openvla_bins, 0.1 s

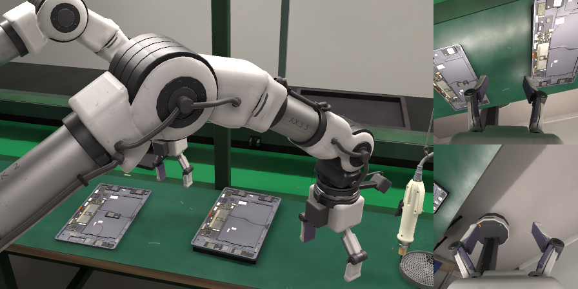R 185 188 827, 2 87 49, 50 42 -76, 96. L -107 88 1261, 7 88 46, 86 18 -48, 68. Camera 1574, -2 -87 -49

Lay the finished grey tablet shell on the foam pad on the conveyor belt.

128 128 128 128 128 128 255 144 136 128 127 123 124 186
